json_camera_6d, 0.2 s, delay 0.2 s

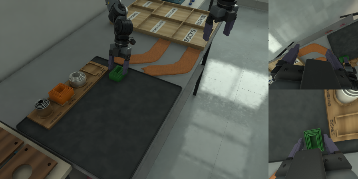R -83 -101 1078, -17 88 45, -88 -34 34, 71. L 342 -229 899, 0 71 71, -92 27 -28, 94. Base. Camera 744, 0 -71 -71
{"right": {"position": [-0.083, -0.101, 1.078], "rotation": [-0.449, 0.337, -0.828, -0.878, -0.341, 0.337], "gripper": 0.071}, "left": {"position": [0.342, -0.229, 0.899], "rotation": [0.388, 0.653, -0.651, -0.922, 0.272, -0.277], "gripper": 0.094}, "base": [0.000, 0.000, 0.000]}

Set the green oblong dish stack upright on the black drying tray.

{"right": {"position": [-0.083, -0.092, 1.088], "rotation": [-0.448, 0.337, -0.828, -0.878, -0.342, 0.336], "gripper": 0.071}, "left": {"position": [0.342, -0.229, 0.899], "rotation": [0.388, 0.653, -0.651, -0.922, 0.272, -0.277], "gripper": 0.094}, "base": [0.000, 0.000, 0.000]}
